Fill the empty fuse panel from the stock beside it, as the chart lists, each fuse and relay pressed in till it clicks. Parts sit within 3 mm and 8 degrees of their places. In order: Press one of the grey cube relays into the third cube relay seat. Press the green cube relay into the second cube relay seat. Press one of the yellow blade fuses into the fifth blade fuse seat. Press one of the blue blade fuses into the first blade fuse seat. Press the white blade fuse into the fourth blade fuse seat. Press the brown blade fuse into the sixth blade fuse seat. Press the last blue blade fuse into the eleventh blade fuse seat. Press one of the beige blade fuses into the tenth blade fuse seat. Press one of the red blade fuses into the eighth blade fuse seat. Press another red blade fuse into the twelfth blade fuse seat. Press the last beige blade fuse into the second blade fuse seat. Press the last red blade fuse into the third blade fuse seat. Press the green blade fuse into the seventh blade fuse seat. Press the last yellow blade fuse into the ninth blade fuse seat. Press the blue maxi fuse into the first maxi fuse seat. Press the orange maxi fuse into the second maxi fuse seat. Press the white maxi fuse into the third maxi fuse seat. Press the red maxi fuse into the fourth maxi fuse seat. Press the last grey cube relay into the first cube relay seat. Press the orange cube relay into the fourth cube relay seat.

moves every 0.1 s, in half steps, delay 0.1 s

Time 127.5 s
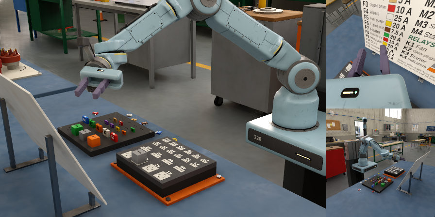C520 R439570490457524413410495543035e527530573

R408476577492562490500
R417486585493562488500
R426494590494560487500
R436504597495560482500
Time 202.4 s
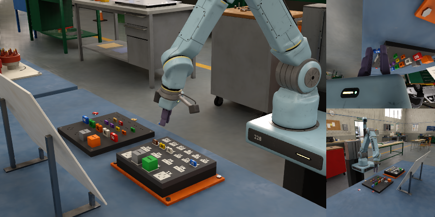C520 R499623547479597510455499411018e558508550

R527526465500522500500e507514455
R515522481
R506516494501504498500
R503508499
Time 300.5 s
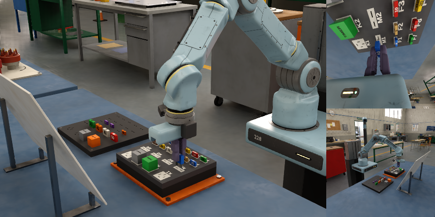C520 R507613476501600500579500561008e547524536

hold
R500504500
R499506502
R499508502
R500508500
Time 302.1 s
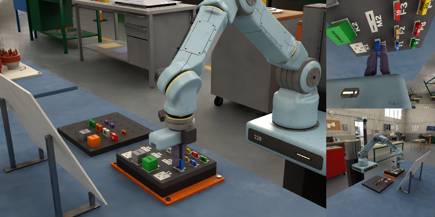C520 R507617476500600500579500561008e546526535

R500524500
R500516500
R500508500
R500500500
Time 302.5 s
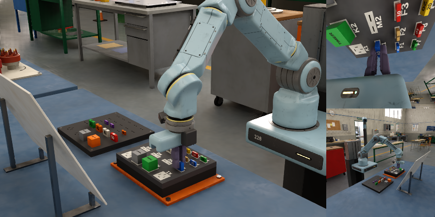C520 R507618476500600500579500561008e545526535

R500498500
hold
hold
R500498500500500500510
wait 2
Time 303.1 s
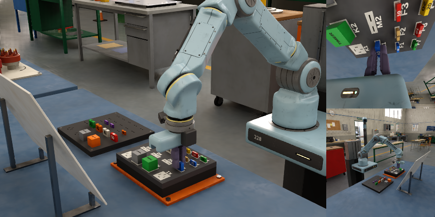C520 R507618476501600500579499561011e545526535

hold
R500490500
R500474500
R492464512
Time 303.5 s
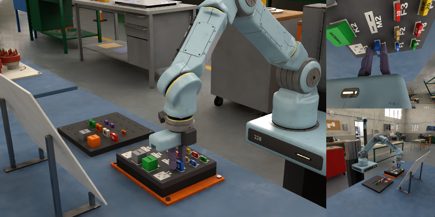C520 R507616476501600500579499561018e546525536

R478470531
R457476556
R439484580
R428492594
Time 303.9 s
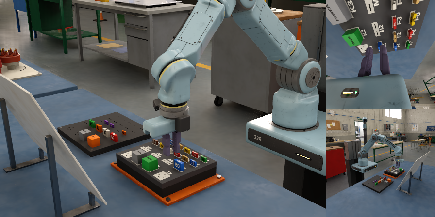C520 R501610485500600500579500561018e544522544

R425496599
R425500599
R426502597
R425506599
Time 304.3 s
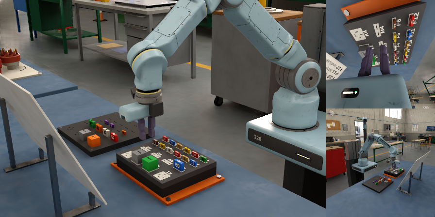C520 R482609509501600500579500561018e538522556

R427508596
R425510599
R426510597
R426514597
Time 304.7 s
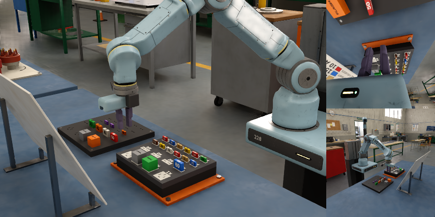C520 R465611530501600500579500561018e530527566

R427518596
R433520590
R445522574
R458522554
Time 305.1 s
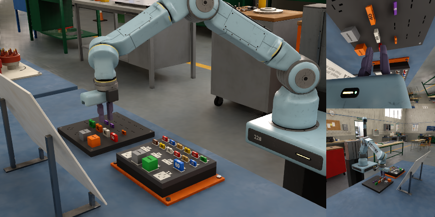C520 R452615547501600499579500561018e522536575

R475522532
R488522516
R497522505
R500526500
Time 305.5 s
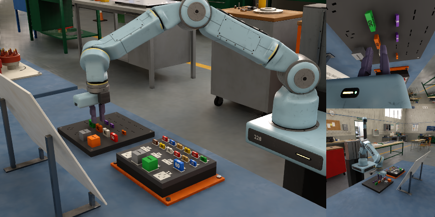C520 R447619553500600499579500561018e519541576

R500526500
R498522499
R497512498
R498506496
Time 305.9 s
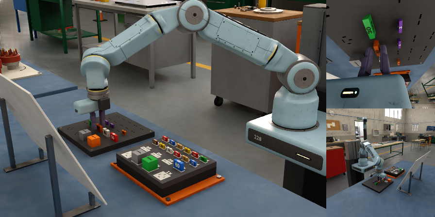C520 R446625553500600500579500561018e518543576

hold
R500500500
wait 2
R500500500500500500482
hold
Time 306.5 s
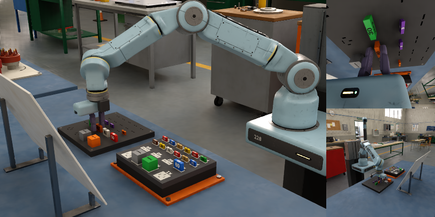C520 R446625553500600500579500561015e518543576

hold
hold
hold
hold
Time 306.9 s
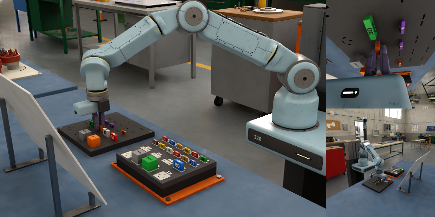C520 R446625553500600500579500561008e518543576

R500492500
R500478500
R505460496
R510446488
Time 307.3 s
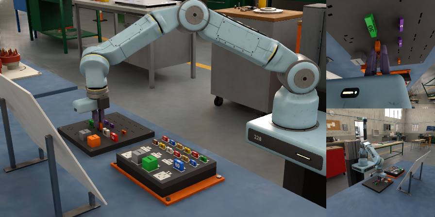C520 R447619552500600499579500561008e519541576

R524436466
R546432439
R562438418
R569450411
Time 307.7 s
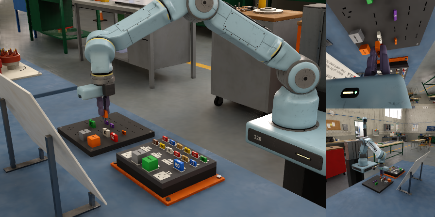C520 R456606541500600500579500561008e527530571

R573462404
R574472403
R575482401
R578488400
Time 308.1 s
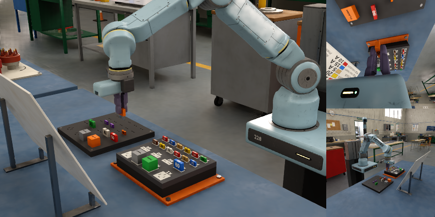C520 R473600520500600500579500561008e537521561

R578496400
R576506399
R575516401
R571528408
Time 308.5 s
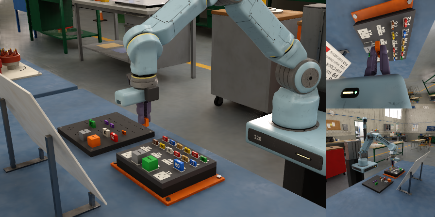C520 R490601498501600500579500561008e544519551

R556538427
R540548445
R525544468
R512536484
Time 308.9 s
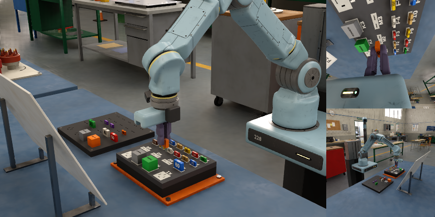C520 R500610486501600500579499561008e545522543

R503520495
R500510500
R500504500
hold
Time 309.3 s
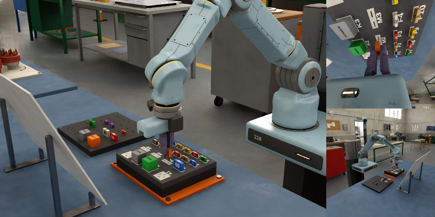C520 R500613485501600500579499561008e544523542

R500500500
hold
hold
R500504500
R500506500
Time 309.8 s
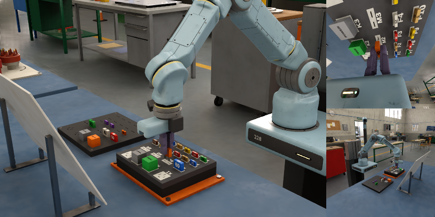C520 R500613486501600500579500561008e544523542

R500508500
R500508500
R500510500
R500510500
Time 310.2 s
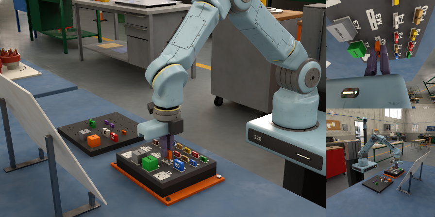C520 R500615486501600500579500561008e543524541

R500508500
hold
hold
R500512500
R500520500
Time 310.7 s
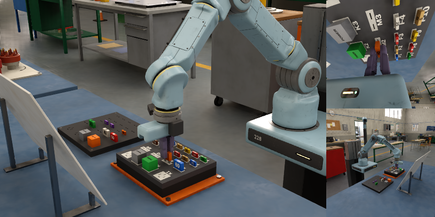C520 R500616486500600500579500561008e543524541

R500524500
R500526500
R500526500
R500516500
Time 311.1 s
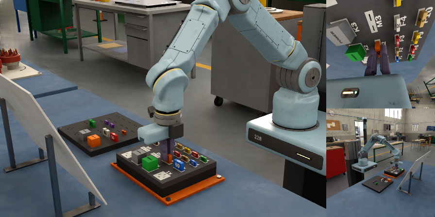C520 R500618486500600500579500561008e543525541

R500508500
R500500500
R500498500
hold
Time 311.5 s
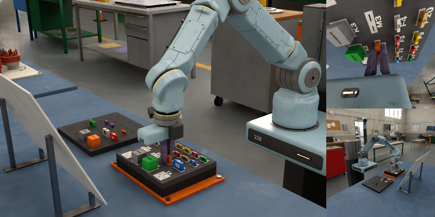C520 R500618486501600500579500561008e543525541

hold
R500498500500500500510
hold
hold
hold
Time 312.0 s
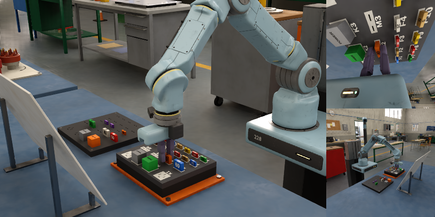C520 R500618486501600500579499561018e543525541

R500492500
R500474500
R494464510
R481466526
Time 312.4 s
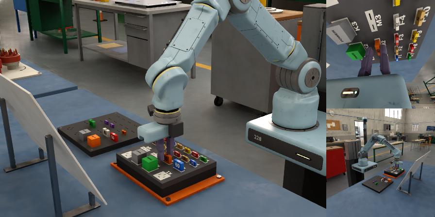C520 R500614486501600500579500561018e544523542

R463476547
R446484570
R436492585
R433498590
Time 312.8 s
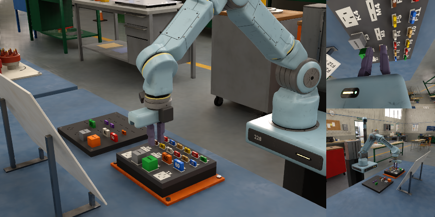C520 R491609498500600500579500561018e541521551

R434502588
R433506586
R433508586
R431512589
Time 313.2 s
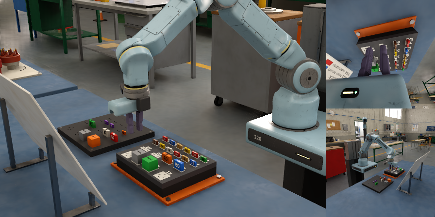C520 R473610519501600500579500561018e534524560

R435514587
R436518585
R439522580
R450524568
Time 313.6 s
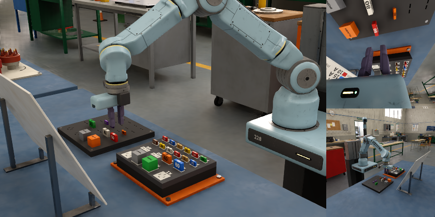C520 R459614537501600500579500561018e527531569

R465524547
R478522527
R491522511
R497524505
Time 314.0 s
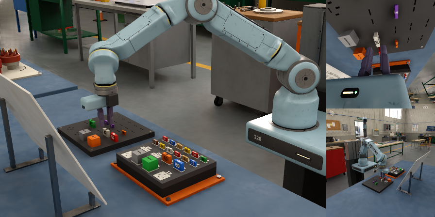C520 R454619544500600500579500561018e523536572

R499526502
R499524497
R499520497
R498514499
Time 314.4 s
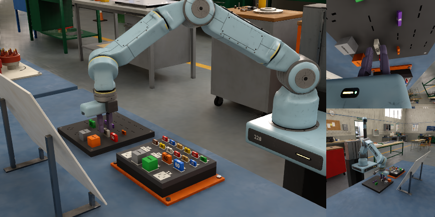C520 R453624544500600500579500561018e521538572

R498508499
hold
hold
hold
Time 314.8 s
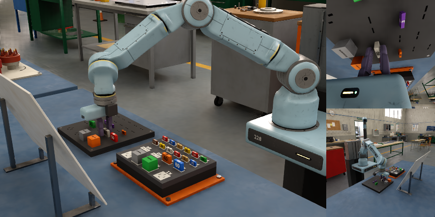C520 R453625544500600500579500561018e521539572

R500498500500500500482
hold
R500500500
hold
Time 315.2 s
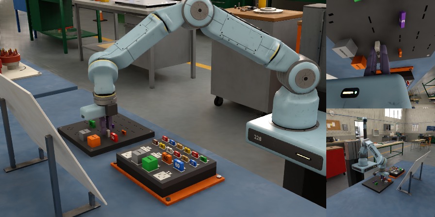C520 R453625544500600500579500561008e521539572

hold
hold
R500492500
R500478500
R506462494
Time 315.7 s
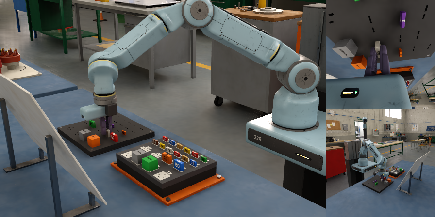C520 R453624544500600500579500561008e522538572

R514452483
R530444460
R552444433e537454479
R567454414
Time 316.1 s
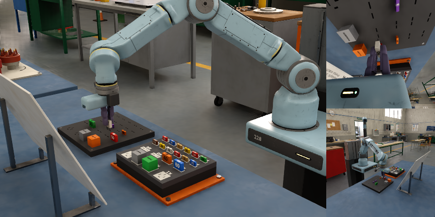C520 R460611535500600500579500561008e528530569

R571466408
R574476403
R575484401
R573494404
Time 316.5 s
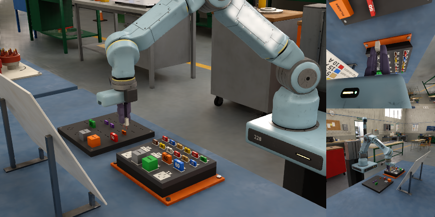C520 R475606517500600500579500561008e536522559

R571506408
R563518419
R549526439
R530530460
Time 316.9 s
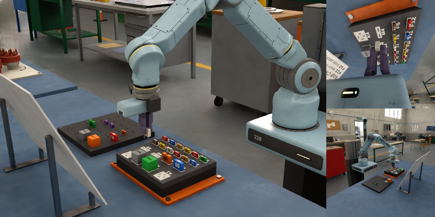C520 R489608499501600500579499561008e541522550

R516528479
R507520493
R502510497
R500504500
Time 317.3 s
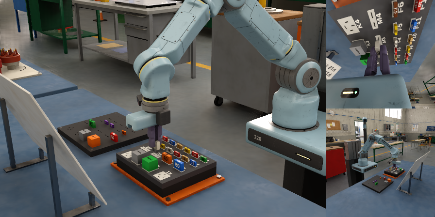C520 R493613495501600500579499561008e540523548

hold
hold
hold
R500502500
R500504500
